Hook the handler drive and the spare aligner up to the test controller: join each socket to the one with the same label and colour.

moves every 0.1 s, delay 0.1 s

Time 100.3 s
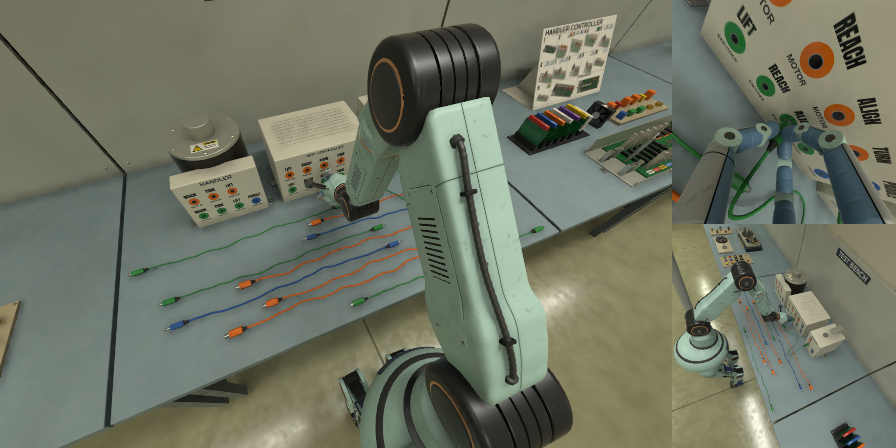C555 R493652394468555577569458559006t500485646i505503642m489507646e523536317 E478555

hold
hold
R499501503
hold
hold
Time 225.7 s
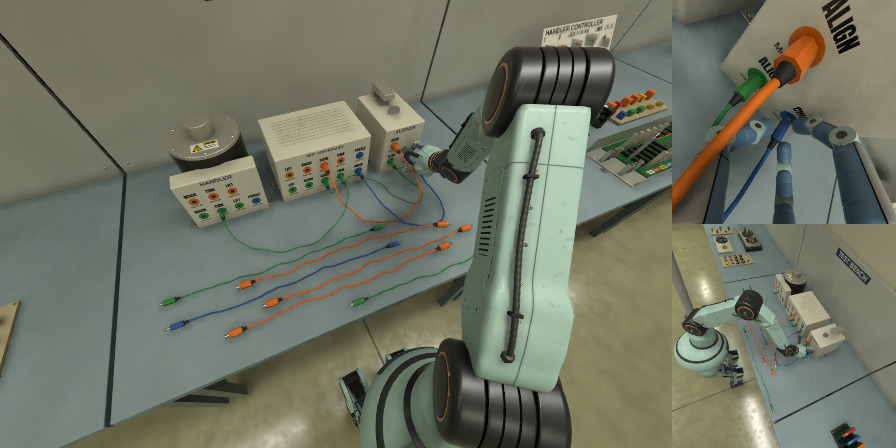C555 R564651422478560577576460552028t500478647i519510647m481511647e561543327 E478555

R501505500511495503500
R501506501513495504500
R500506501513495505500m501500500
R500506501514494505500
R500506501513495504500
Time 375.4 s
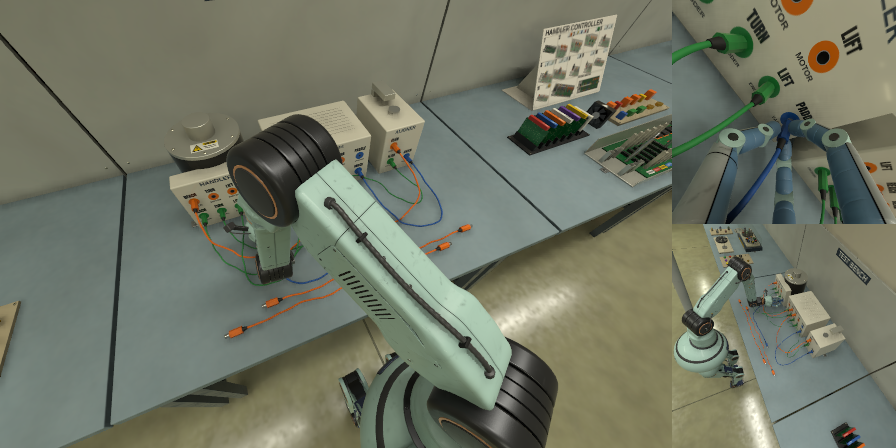C555 R441655372464528589575452546012t500487647i512507647m487507646e485554306 E478555

Rt500504499i496497498m502499499
Rt500507498i492495496m505497497
Rt500506498i493496497m504498497
hold
R500500500
hold
Rt500506498i492496496m506497497
R499499500t500510496i487493493m511494494
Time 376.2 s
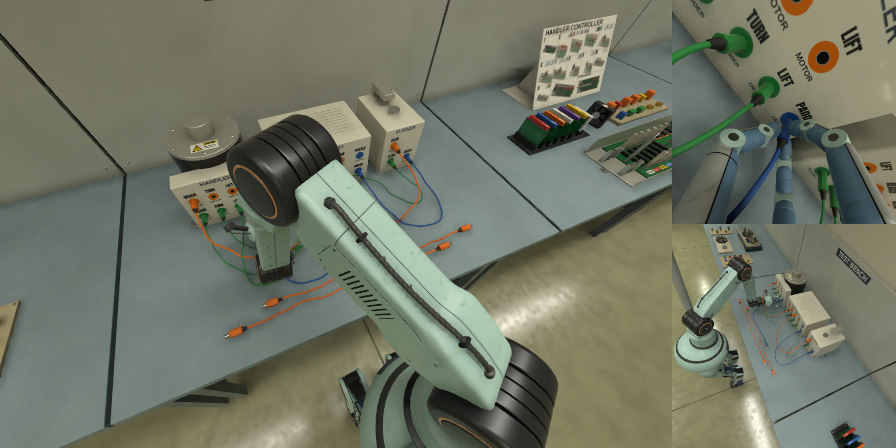C555 R441655372464527589575452546010t500488647i512507647m488507646e485554306 E478555

R499499501t500514493i482490489m516491490
R499499502m516490490
R499500502i482489489
R499500503t500514492i480488487m518490489
R498500504t500516491i478487485m520489487
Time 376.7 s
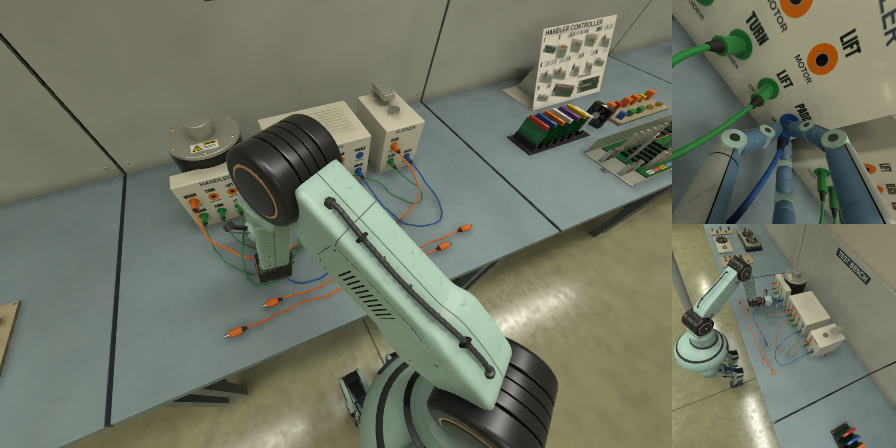C555 R440654372463528589575452546008t500489646i511507647m489506646e485554306 E478555

R498500505t500518489i476486483m522488485
R498501505
R499501505
R499501506
R498500507
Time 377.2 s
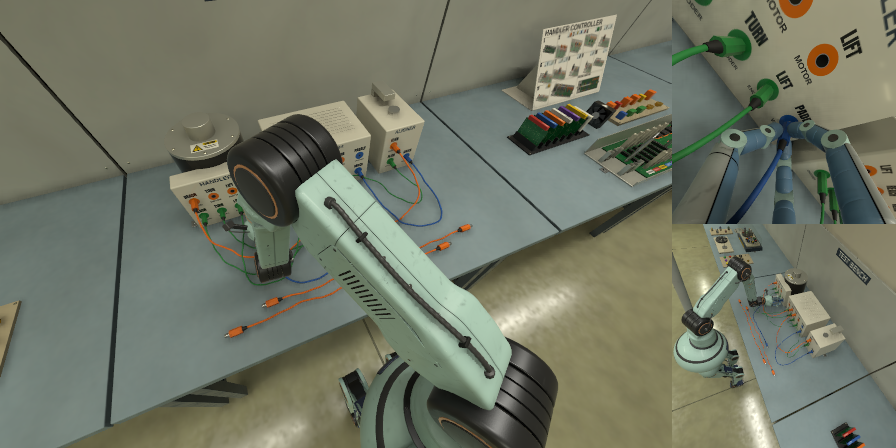C555 R440654373463527589575452546008t500490646i510507646m489506645e485554306 E478555

R497500507
R497501507
R498501506
hold
Rm523490485
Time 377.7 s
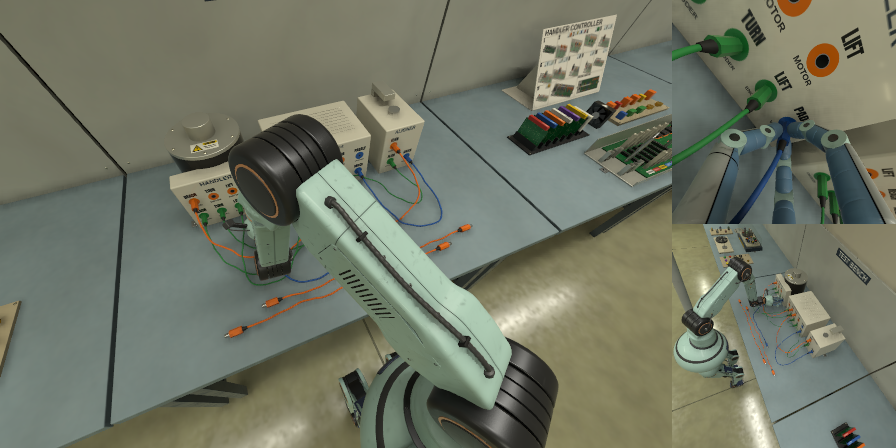C555 R439654374463527589575452546008t500490646i510507646m489506645e485554307 E478555

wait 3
R500500502
R501500499t500514493i482489489m518492490
R501500498t500505498i493496497m506497497
R501500498t500499500i501500500m499500500
R501500498t500497500i502502500m497501500
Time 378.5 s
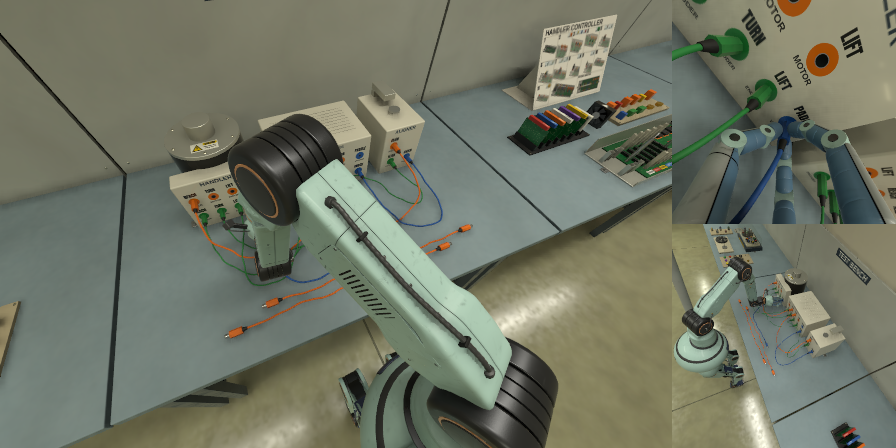C555 R440654373463527589575452546009t500489647i511507647m489507646e485554306 E478555

R501500497t500495499i504502499m496502499
R503500492t500491499i506503499m493504500
R504500489t500493500m495503500
R503500492m497502501
hold
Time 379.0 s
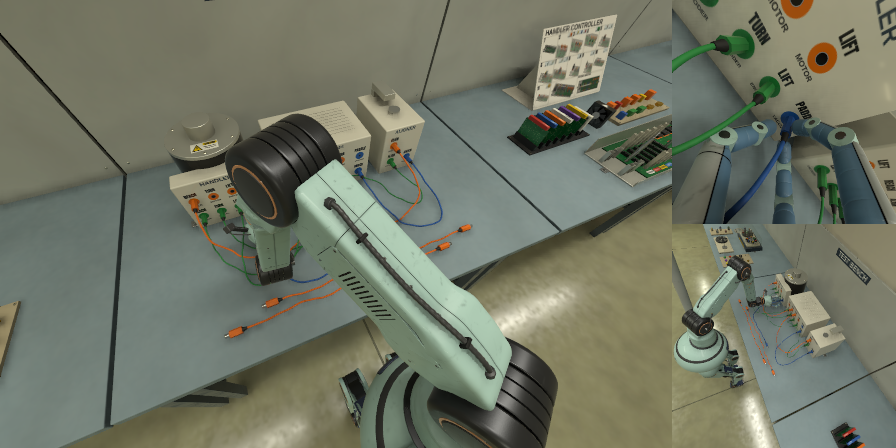C555 R441654370463528589575452546024t500480646i517510646m482510646e485553305 E478555

hold
hold
R505491492497501498500i500499500
R510482484493502497500
R515477480490503497500t500503499i496497498m505497498
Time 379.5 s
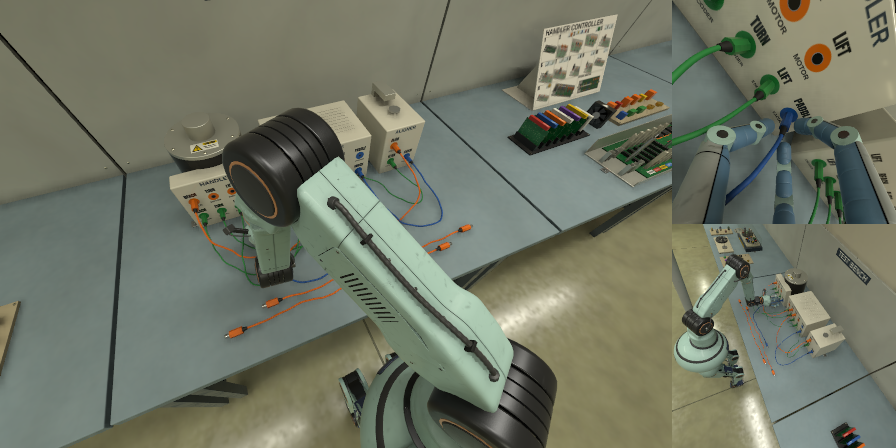C555 R443652367465531588574452546026t500479646i518511646m482511646e486551303 E478555

R518477480489505496500t500499500i501500500m501500500
R518478482490510497500t500504499i495498498m505497498
R516479486493515498500t500499501i501501501m498501501
R514481490494517499500
R514483493494518499500
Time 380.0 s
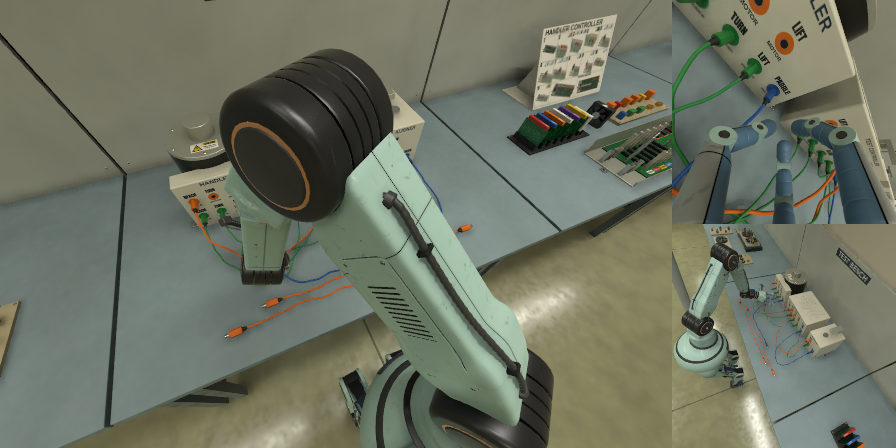C555 R452640358481546587580456541021t500481646i516509645m484509646e495532292 E478555

R516485494494518499500
R519488494494517499500
R520492494494517500500
R523495494495518500500
R526498493496518500500
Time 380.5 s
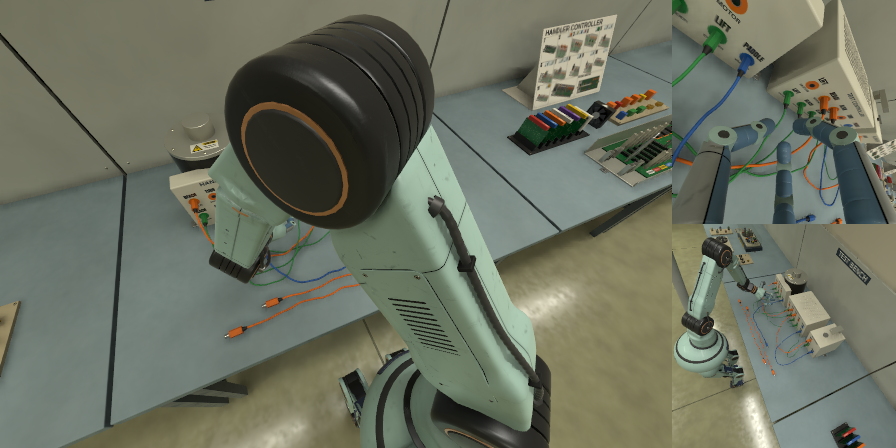C555 R463634354509556582589459518025t500480647i517510646m482510646e499525286 E478555

R530500494497518500500
R535502495498518500500
R539504495498518500500
R542505494498518500500
R542505494499518501500
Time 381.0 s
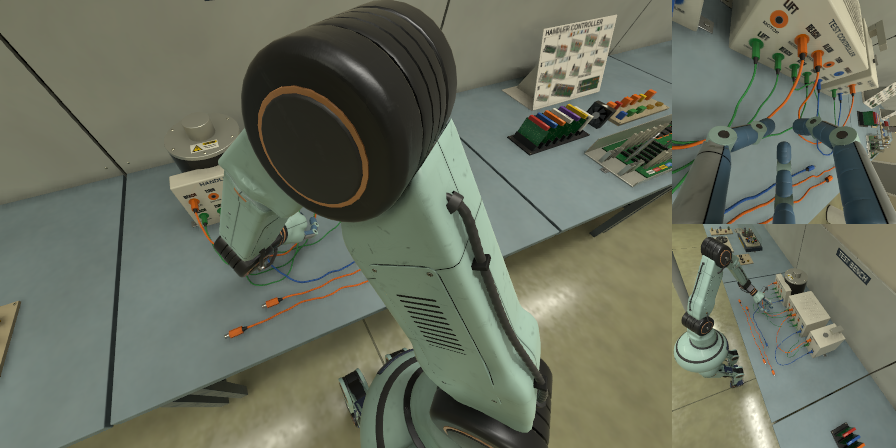C555 R482635350534560573591460490025t500480647i517510646m482510646e502524286 E478555

R545504494499518501500
R545504494498518500500
R543505495498518500500
R541507496499517500500
R540510496499516501500
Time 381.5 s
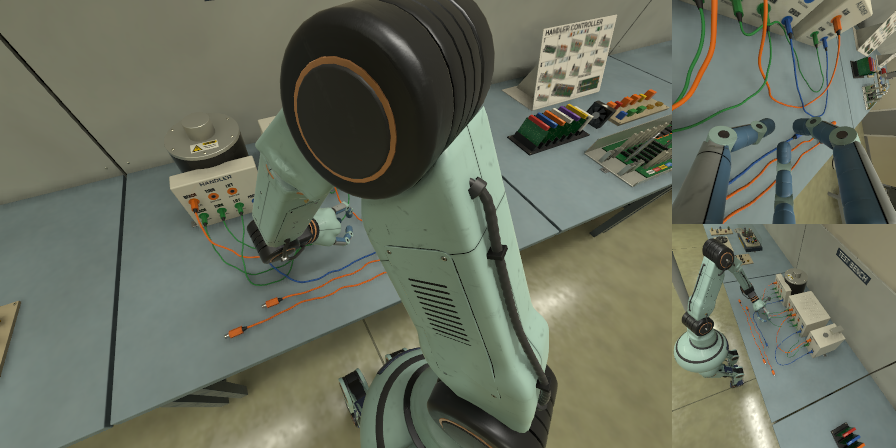C555 R507638347554562556584461462025t500480647i517510646m482510646e507522290 E478555

R541514495499516501500
R540520495499515500500
R538525495499513500500
R536527497499512501500
R533527500500511501500
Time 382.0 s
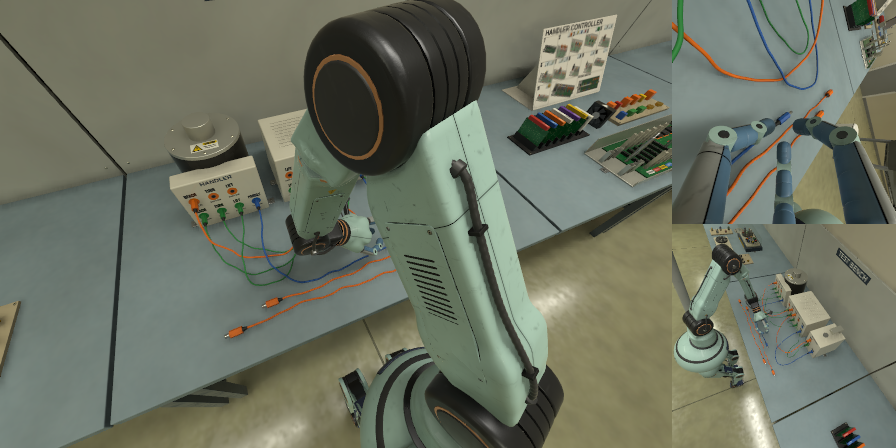C555 R531650344567564537570461440025t500480647i517510646m482510646e510528301 E478555

R524523502500507500500
R516517503500504500500
R507509502
R502503500500500500500
hold
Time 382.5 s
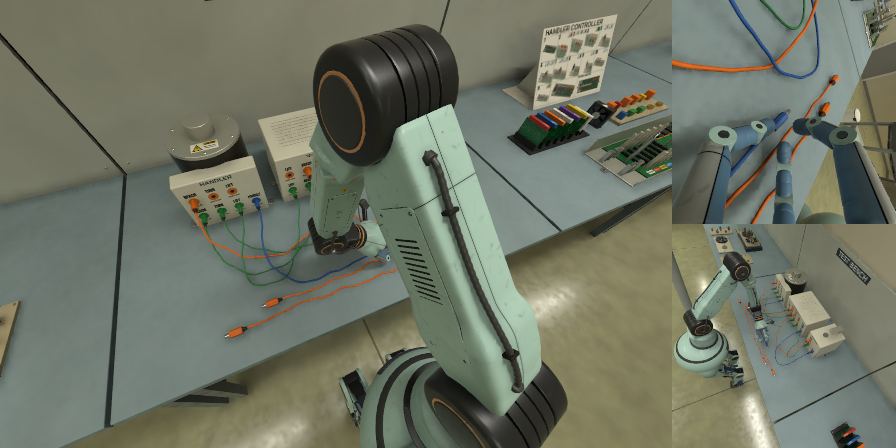C555 R539657345570564532565461435025t500480647i517510646m482510646e510533308 E478555

hold
hold
R506503505499501503500
R512506509498503506500
R512507508498503505500
R508507505
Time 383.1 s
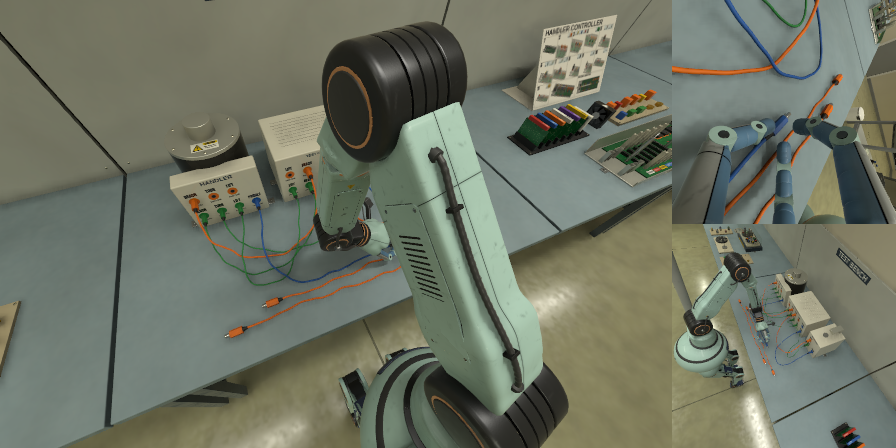C555 R541659347568568529565463434025t500480647i517510646m482510646e513533310 E478555

R503506502499500501500
R500506501
R500505501
R500505500
hold
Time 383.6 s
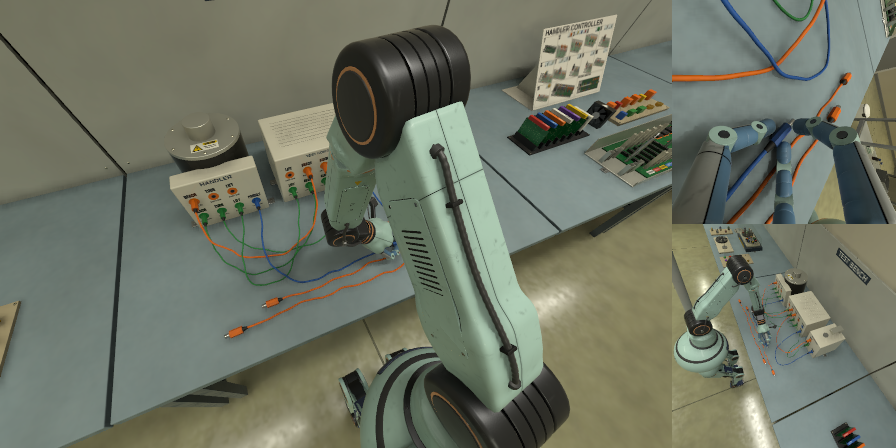C555 R543662348566570528566464434024t500481646i517510646m482510646e514534312 E478555

R501504499m500499500
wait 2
Rm500498500
Rt500497502
Rt500496502
Rm500497500
Rt500502501i497498500m504496500
R501503499t500503501
Rt500503501
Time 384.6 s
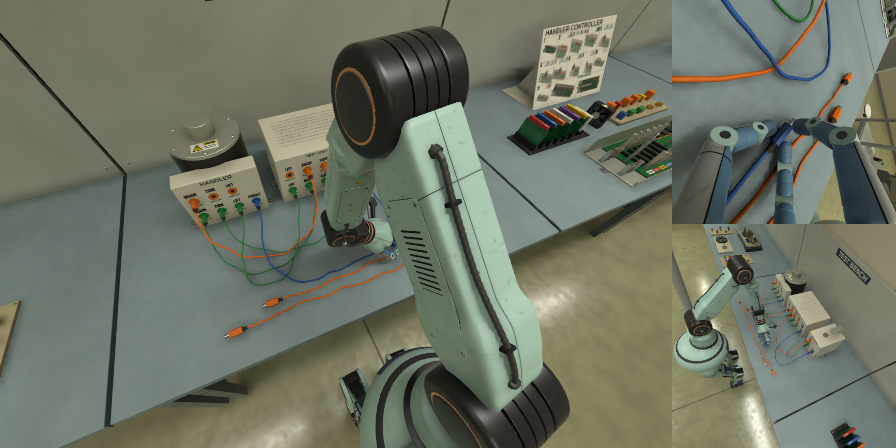C555 R543662348566570528566464433021t500483646i516510646m484510647e514535312 E478555

Rt500504501i496498501m505496500
hold
R501501500t500499500i496498500m500499499
Rt500503499i496498498m505496497
Rt500505498i495497497m507495496
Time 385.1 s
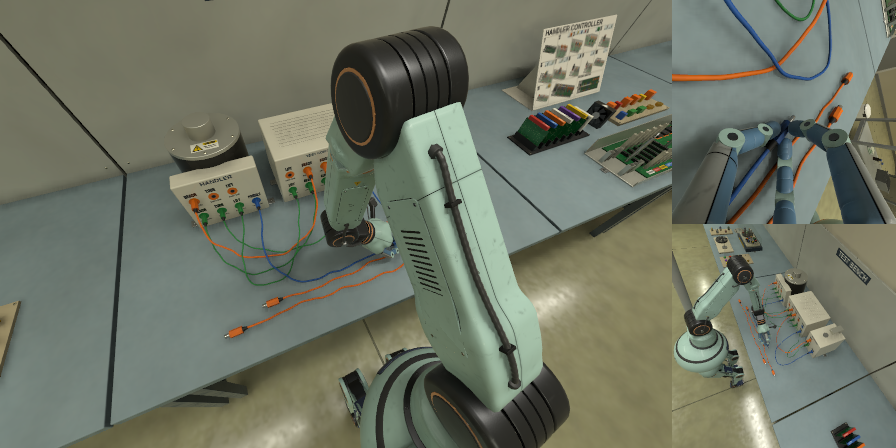C555 R543662348566570528566464434013t500486647i512507647m487509647e514535312 E478555

hold
Ri498499499
hold
hold
hold
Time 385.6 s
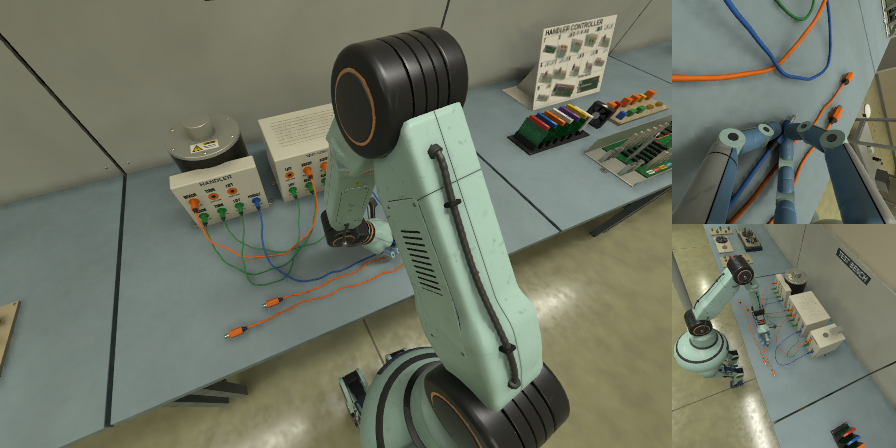C555 R543663348566570528566464434008t500487647i508505645m489510647e514535312 E478555

hold
hold
R501500499m505494497
hold
R500500500m504494498
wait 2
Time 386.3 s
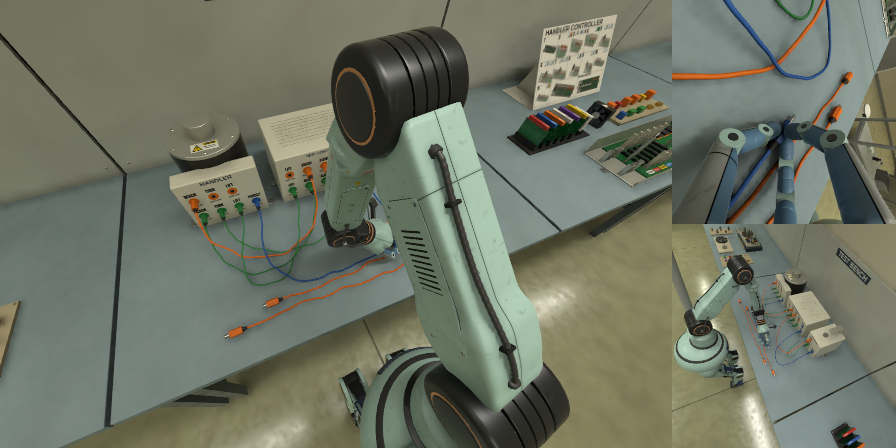C555 R543662348566570528566464434008t500487647i508505645m489510647e514535312 E478555

hold
R500492500
R500483500
R500477502501494499500
R499473505501488499500
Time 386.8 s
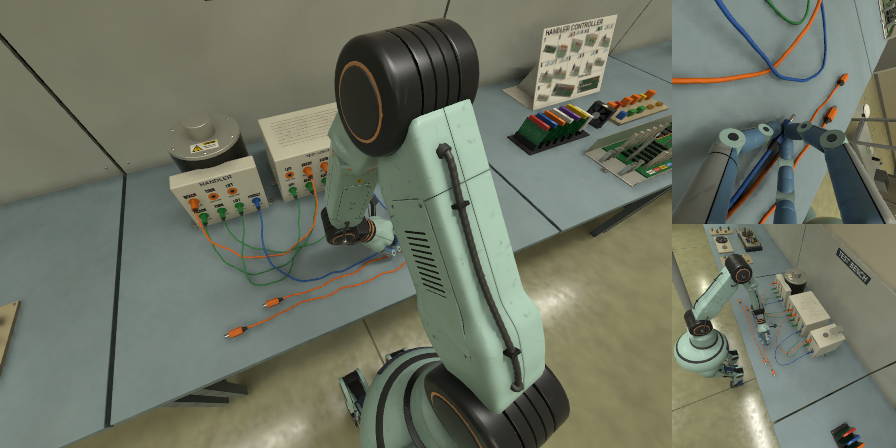C555 R543659348566570528566464434008t500487647i508505645m489509647e515532310 E478555

R496472509501485498500
R494473512501484498500
R494477513501484498500
R495480513501484499500
R495480515501484500500
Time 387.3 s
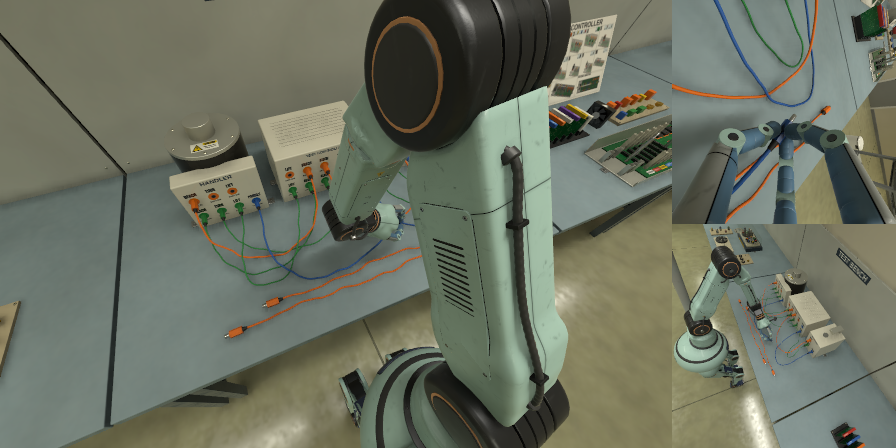C555 R541645354558567546580463453008t500487647i508505645m489509647e521521299 E478555

R495481515501484500500
R496482515500484500500
R496483517500484500500
R496484517500484500500
R496485517500484500500
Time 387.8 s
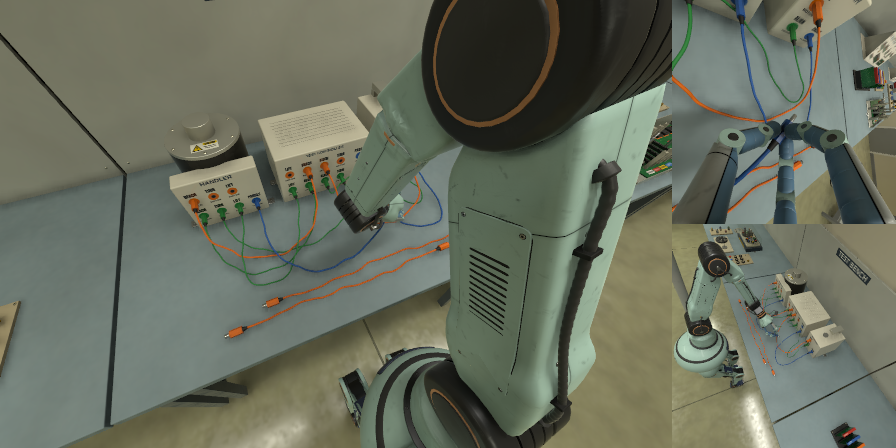C555 R538635363542567561590463479008t500487647i508505645m489509647e529515290 E478555

R496488517500484500500
R496491518500484500500
R495493519501484500500
R494496518501484500500
R494499517500484501500
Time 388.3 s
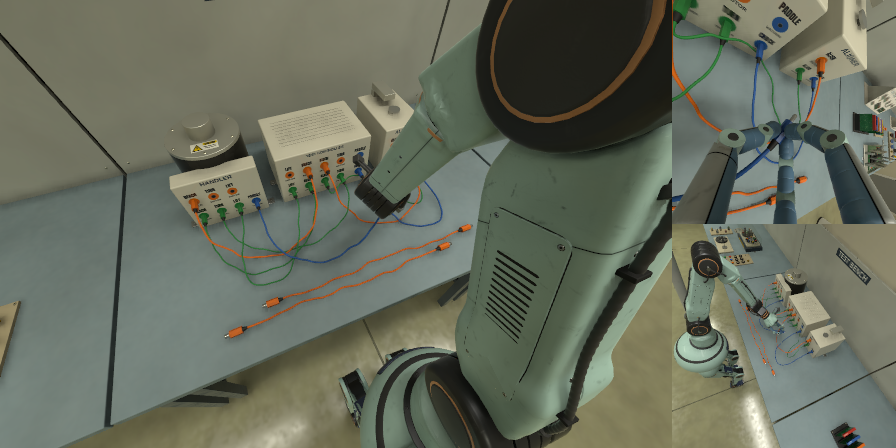C555 R534628374520566572592462509008t500487647i508505645m489509647e536512287 E478555

R494500517500484501500
R495501518500483500500
R495502519500483500500
R494501519500484500500
R493502519500483500500
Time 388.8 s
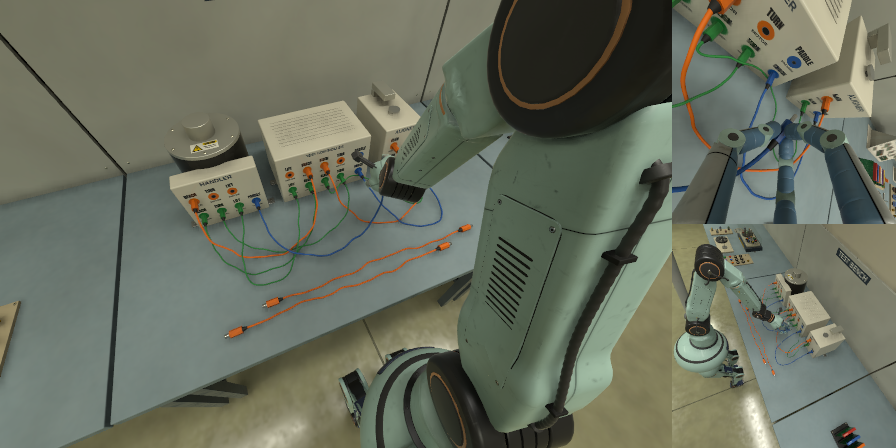C555 R531629382500567574586463534008t500487647i508505645m489509647e538513290 E478555

R492504521500483500500
R491508522500485500500
R489512524499486500500
R487514526499488500500
R490510522500493500500
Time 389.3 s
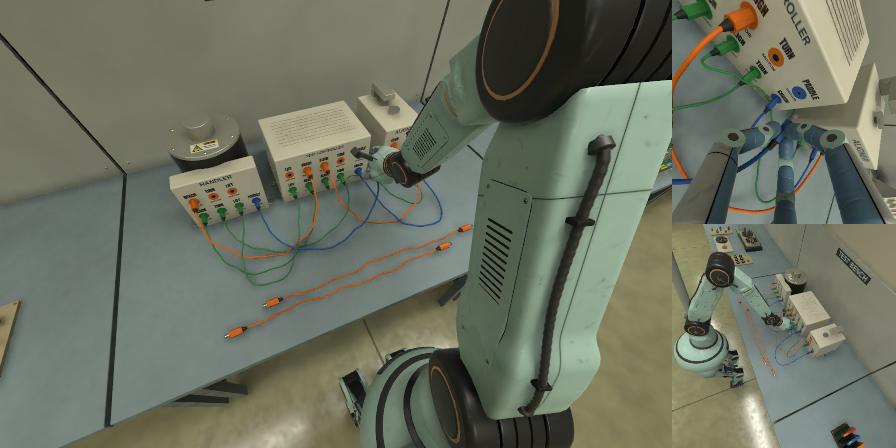C555 R526632394479568571573463557008t500487647i508505645m489509647e540518301 E478555

R493505515t500505498i499499500m505494497
R496501507t500504498i500499500m504494497
R499500502500500500500
hold
hold
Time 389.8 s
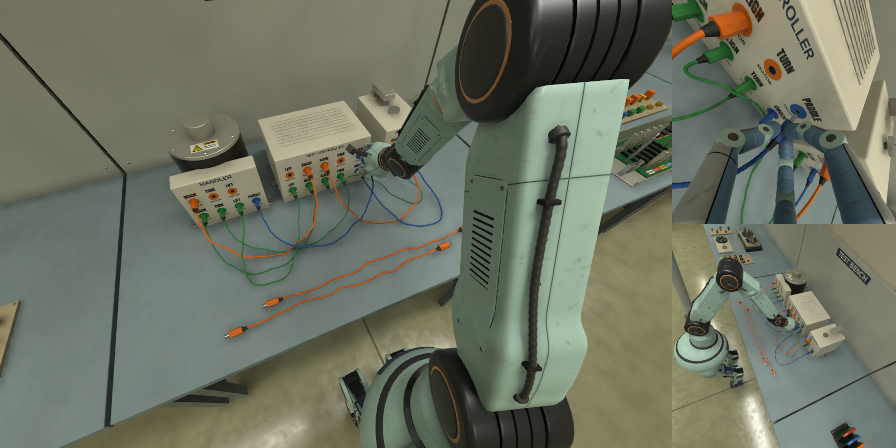C555 R522635401475568569569463562008t500487647i508504645m490509647e540522307 E478555

R500500500
hold
hold
R500501501499501499500
R499502503
R499503503498502499500
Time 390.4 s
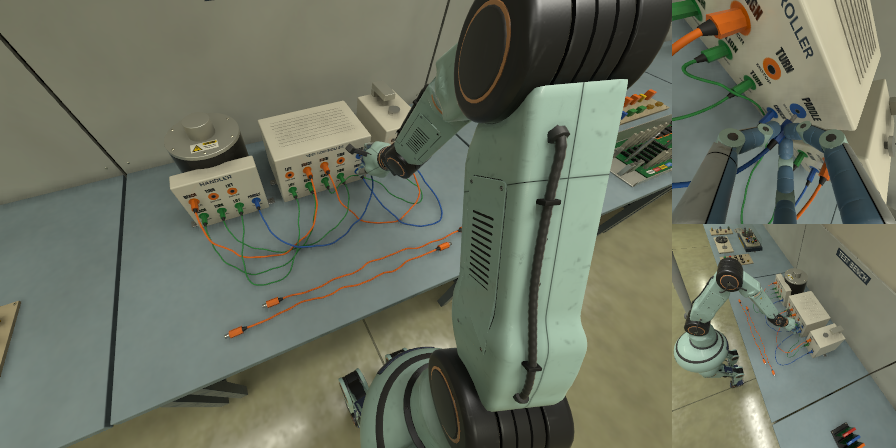C555 R522636402476569569570463561008t500487647i508504645m490509647e540523307 E478555

R499503503498502499500
hold
hold
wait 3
R499499501
R499499502
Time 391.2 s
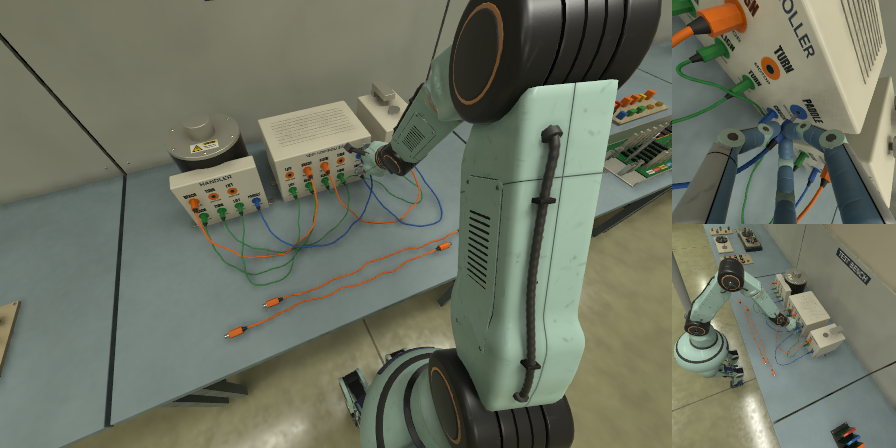C555 R522637403478570568570464561008t500487647i508504645m490509647e539523308 E478555

R498499503
R499500503
R500501502
Rt500505498i500501500m503495498
R501502501
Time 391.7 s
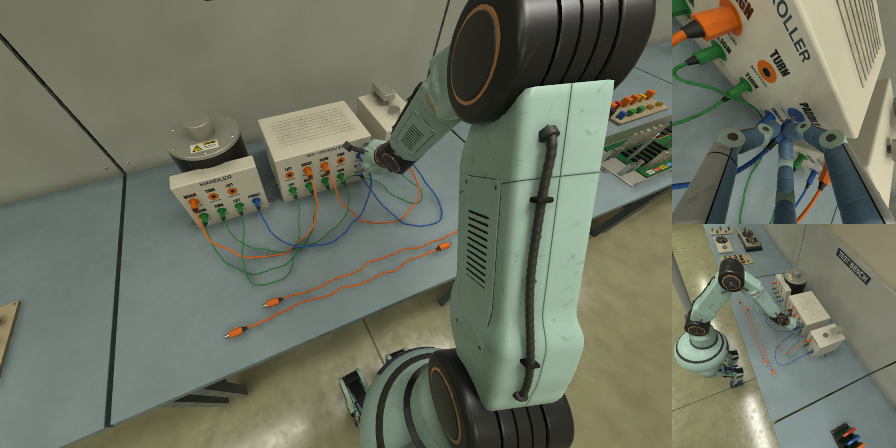C555 R521636404478570568570463561008t500487647i508504645m490509647e539524308 E478555

R501502502
R500501502
R499500502
R498500502
hold
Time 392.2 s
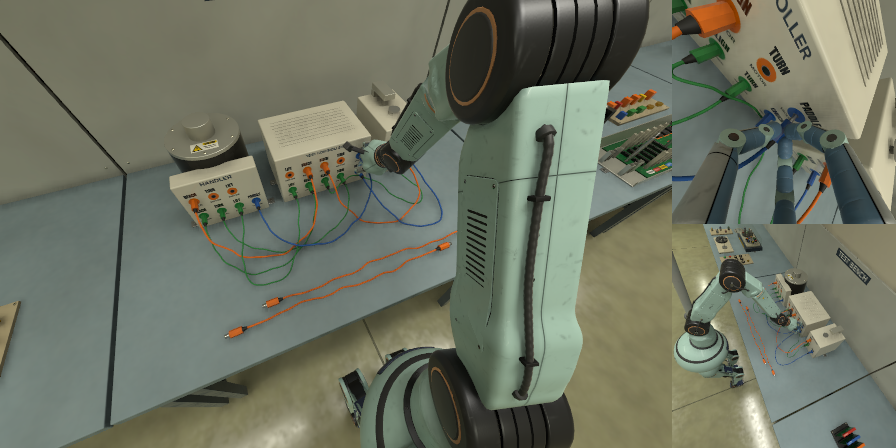C555 R521637405478570568570464561007t500488647i508505644m489508647e539524309 E478555

R499499502
Ri500499500m504498498
hold
hold
hold
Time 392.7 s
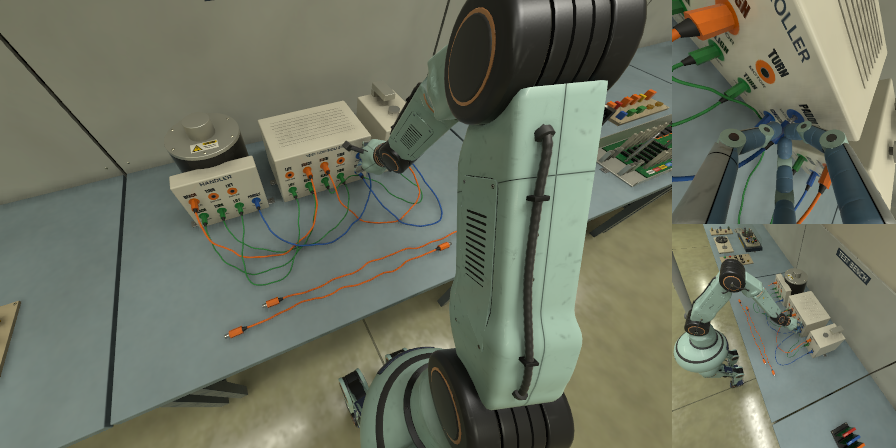C555 R521637405478570568570464561006t500488646i508504644m490507646e539524309 E478555

R500499500
R500497499t500504498m504497498
R500496499t500503499
R500497498t500498501i502502502m498499501
hold
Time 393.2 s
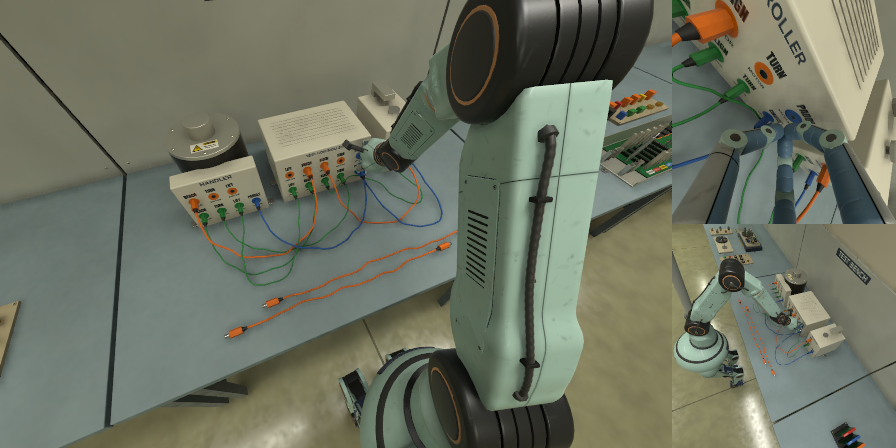C555 R521636405478570568571464561002t500491645i508504645m493505645e539524308 E478555

R500501501
hold
hold
hold
hold
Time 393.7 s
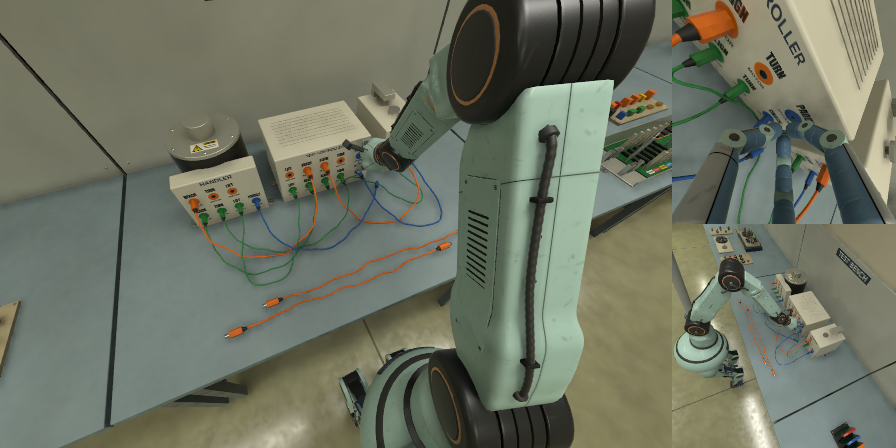C555 R521636405478570568570464561006t500489646i509506646m490505646e539524308 E478555

R502502493500502500500t500497500i503501500m498502500
R504505484499504500500t500493500i506503500m495504500
R505509476498506500500i506503500m494504500
R506513472498508500500t500495500i505503500
R506516471498509500500
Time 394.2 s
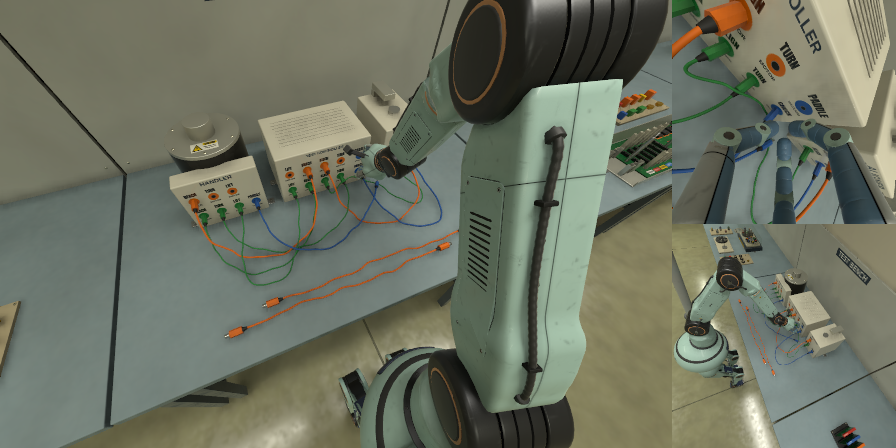C555 R523638399481571568574464557016t500483646i514508646m487508646e538522306 E478555

R506518472498510500500
R506522473498510500500
R505524475498510499500
R503521481498508499500
R501515488498505500500
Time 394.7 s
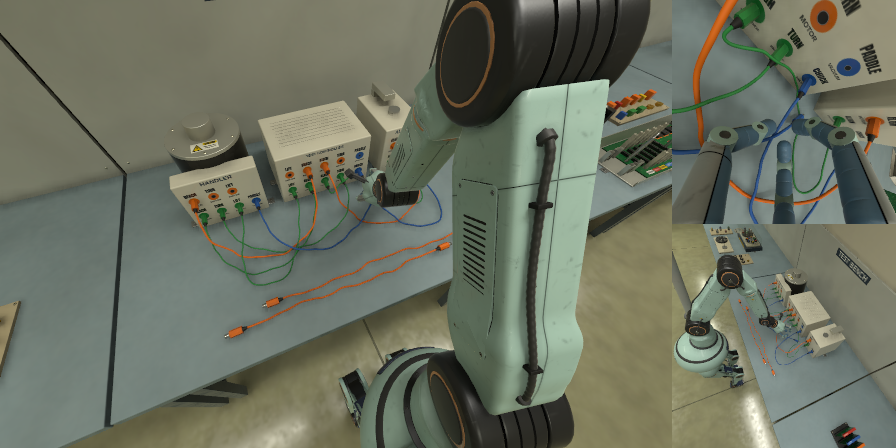C555 R526650383495574568583466543022t500481646i516509646m484509646e534524307 E478555

R500508494499503500500
hold
R500500500
hold
hold
R500505501
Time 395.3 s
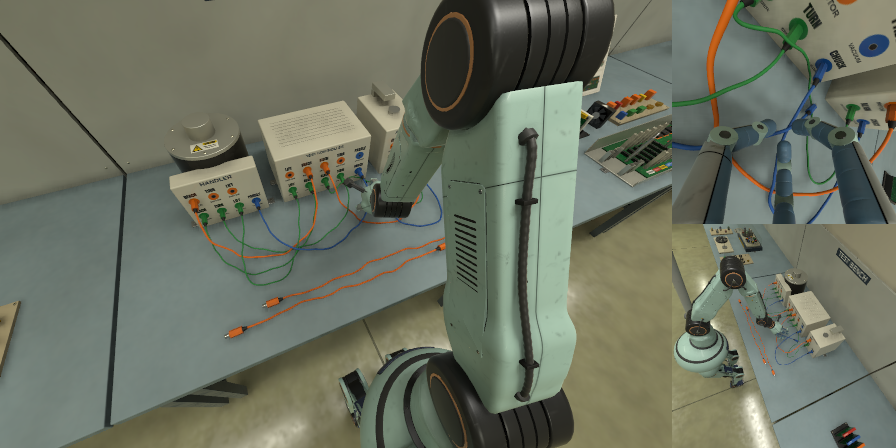C555 R527653380497574567585466541022t500481646i516509646m484509646e533525308 E478555

R501510501
R501511501
R501510501
R501509501
R501507501
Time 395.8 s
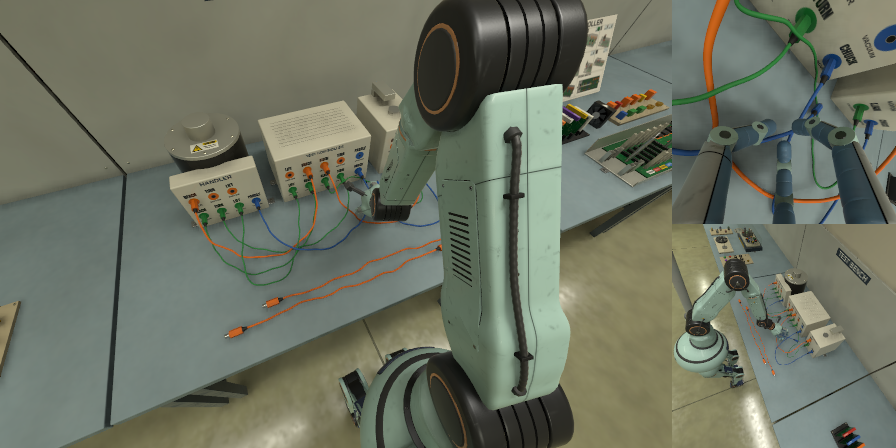C555 R527658381497574567585466541022t500481646i516509646m484509646e533529313 E478555

R501504501
hold
hold
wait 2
R500501500t500504500i496498500m504498500
hold
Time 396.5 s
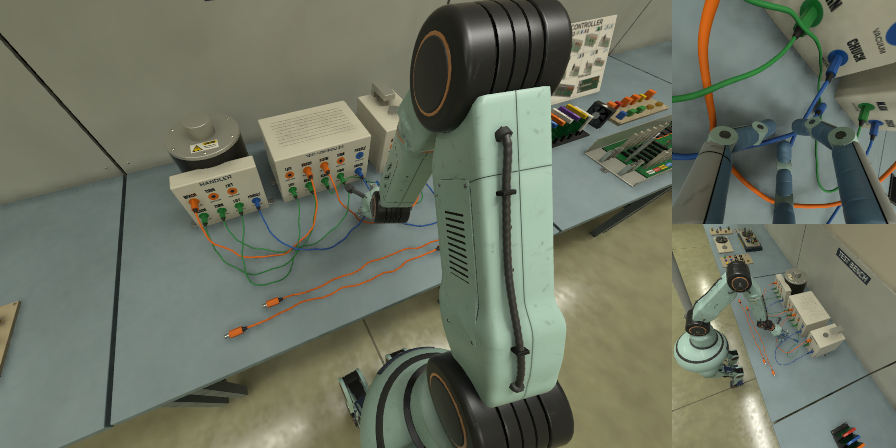C555 R527659381497574567585466541022t500481646i516509646m484509646e533529314 E478555

R500502500t500504500m504498500
Rt500504500i496498500m504497500
Rt500504500i496498500m504497500
Rt500504500i496498500m504497500
Rt500504500i496497500m504498500
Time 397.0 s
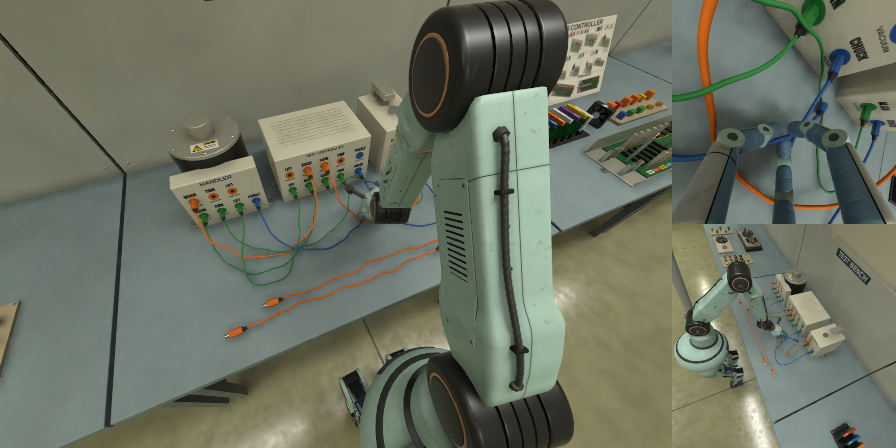C555 R527660381497574567585466541009t500488646i511507647m489506647e533530314 E478555

Rt500505500i495497500m505497500
Rt500505500i494497499m505497499
Rt500505500i493496499m506497499
Ri492496498m503498498
Rt500501499i491495498
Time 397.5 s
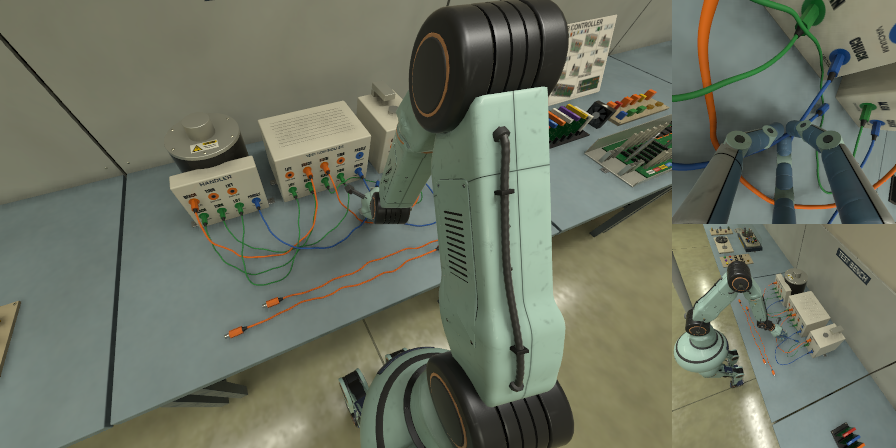C555 R527660381497574567585466541005t500492648i510505649m491506649e533530314 E478555

Rt500505498i493496496m507496497
Rt500508496i489494493m512493494
Rt500510496i488493492m515492493
hold
Ri488494493
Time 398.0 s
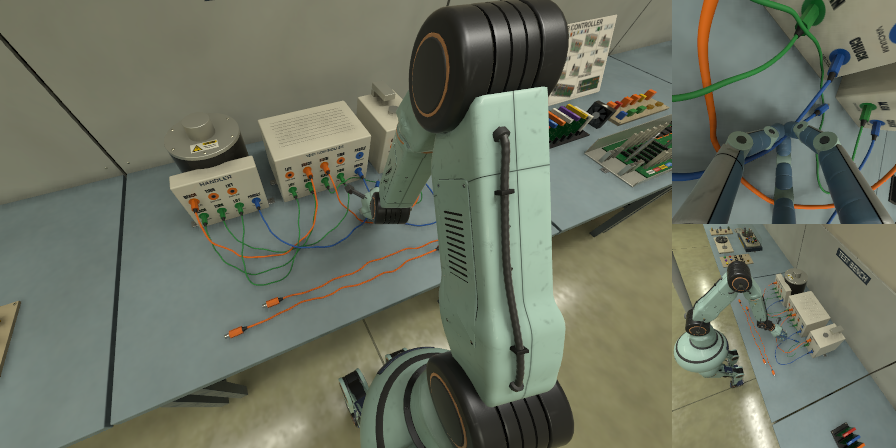C555 R527660381497574567585466541001t500493647i507503648m490505649e533530314 E478555

hold
R500498500t500509495m514492492
R500495500
R500491500
R500489500
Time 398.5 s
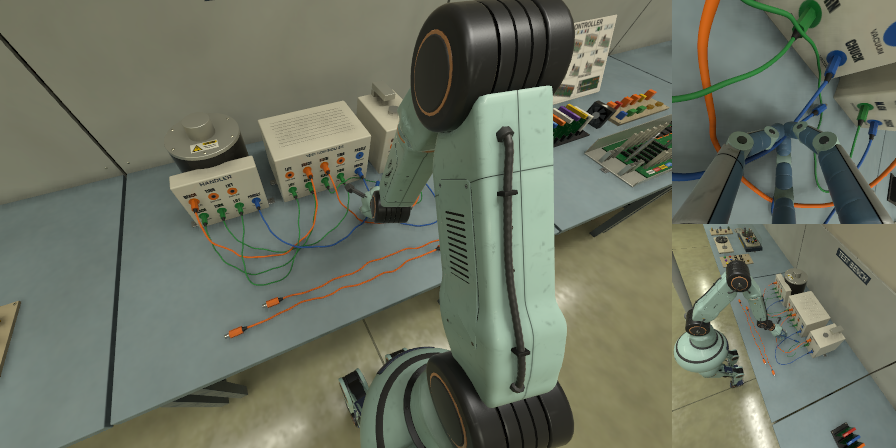C555 R527658381497574567585466541001t500493647i507503648m491505649e533529314 E478555

R500487500
R500487500
R500490501
hold
hold
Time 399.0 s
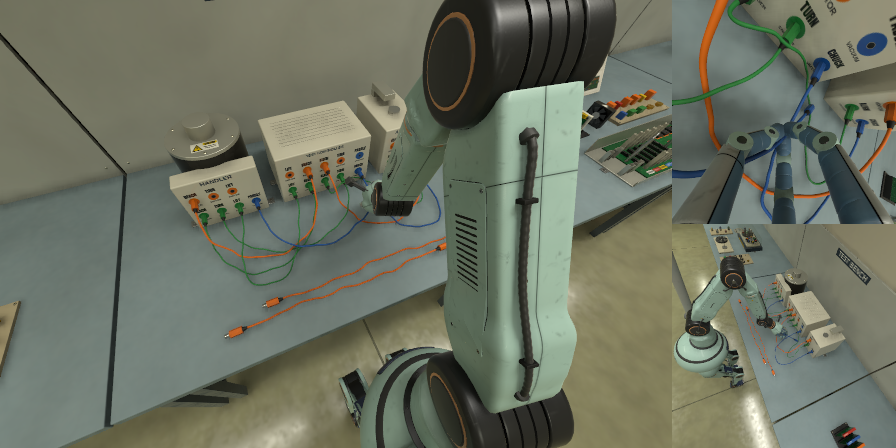C555 R527652381497574567585466541001t500493647i507503648m491505649e534525309 E478555

R500500500
hold
hold
R500491500501501500500
R500482500503503500500
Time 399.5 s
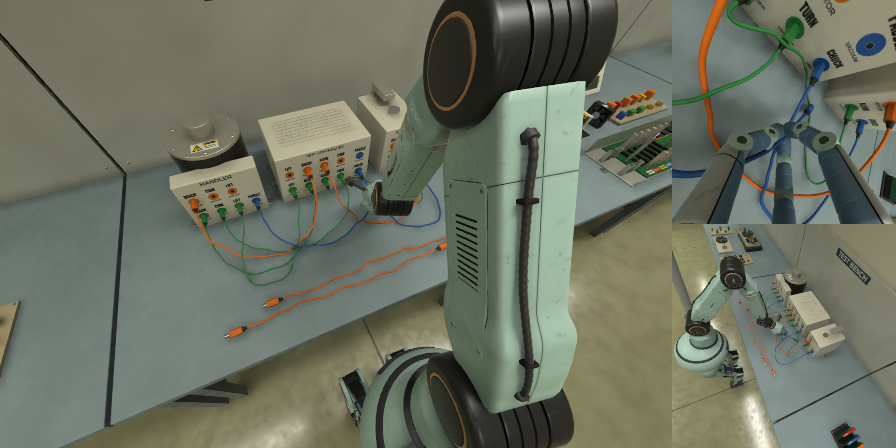C555 R527651381498574567585466540001t500493647i507503648m491505649e534524307 E478555

R499475497504505500500
R497472496504506500500
R496474495505506500500
R496479493505507499500
R496486491504509499500
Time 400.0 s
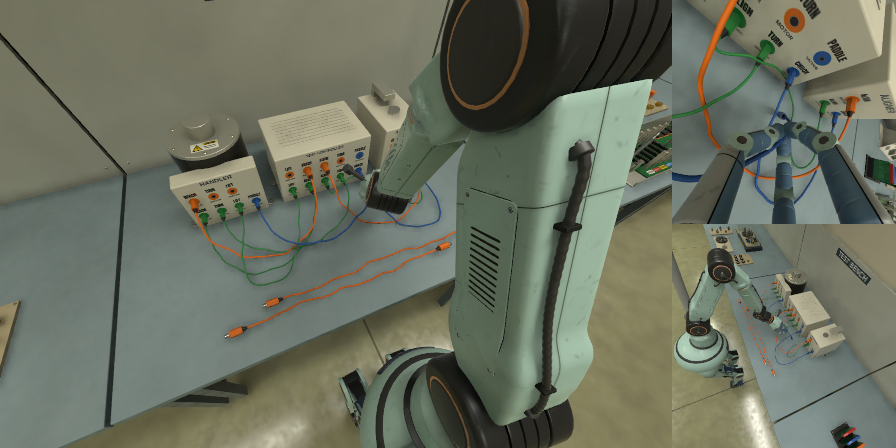C555 R526637379506568573589463527000t500493647i507502648m491505649e533517296 E478555

R495492489503511499500
R493494484503512499500
R492495480502512499500
R492496476502512499500
R492497474502512500500
